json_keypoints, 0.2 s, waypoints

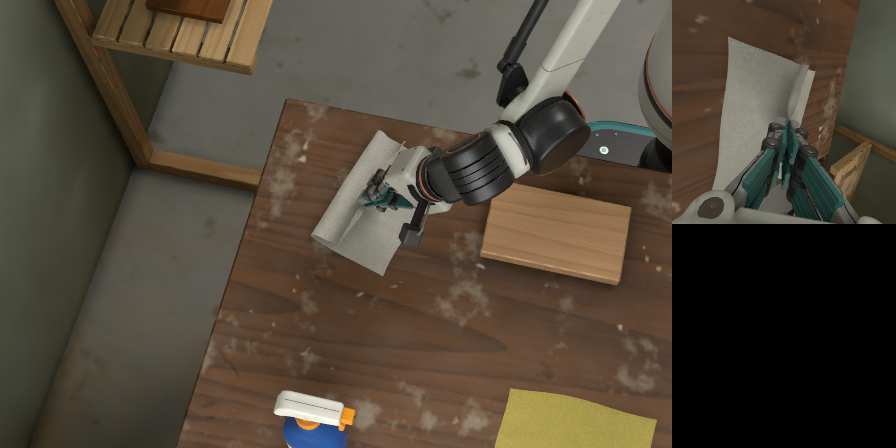R 413 -514 46, -15 -56 -82, -22 -79 58, 3. Camera 1033 -345 1368, -38 -15 -91, -25 97 -5
{"arm": {"points": [430.7, -447.5, 144.5, 415.0, -505.4, 39.9, 410.1, -523.2, 52.9]}}

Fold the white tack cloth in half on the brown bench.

{"arm": {"points": [437.2, -420.4, 142.1, 421.7, -476.6, 36.5, 416.1, -496.8, 51.1]}}
